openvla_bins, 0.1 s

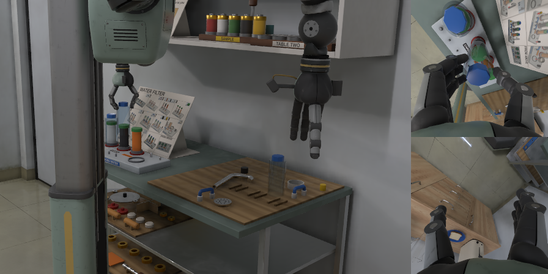R 219 10 1053, -3 97 23, 4 -23 97, 126, tips 0 -75 145, 23 74 147, 0 74 147, -23 74 147. L -357 -139 2179, 0 98 20, 97 -5 23, 53, tips 0 34 145, 23 -28 146, 0 -37 147, -23 -31 146. Base. Camera 614, 2 -97 -23

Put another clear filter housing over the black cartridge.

128 128 128 128 128 128 255 128 128 128 128 128 128 128 128 128 128 128 128 128 134 129 128 128 128 78 128 128 128 128 128 128 128 128 128 128 128 128 128 128 128
